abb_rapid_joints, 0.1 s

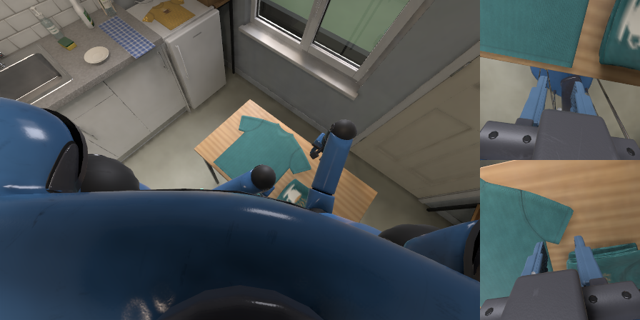R joints 7 5 108 -2 -109 22, 467 -270 1018, 6 -3 -100, -50 -86 0, 40. L joints -57 -8 122 -2 -110 26, 253 -34 1017, 7 -3 -100, -50 -86 -1, 36. Torso joints 845. Base. Camera 85 12 1745, 36 8 -93, 21 -98 0
T_ROB_R: MoveAbsJ [7.2,5.2,107.7,-1.5,-109.3,22.4], vmax, fine, tool0;
T_ROB_R: g_MoveTo 40.0;
T_ROB_L: MoveAbsJ [-57.0,-8.2,122.1,-2.4,-110.5,25.9], vmax, fine, tool0;
T_ROB_L: g_MoveTo 35.5;
Set_torso [845.0];
Set_base [0.0,0.0,0.0];

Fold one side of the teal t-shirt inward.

T_ROB_R: MoveAbsJ [7.5,5.4,107.5,-1.5,-109.2,22.7], vmax, fine, tool0;
T_ROB_L: MoveAbsJ [-58.5,-7.6,121.5,-1.8,-110.2,27.2], vmax, fine, tool0;
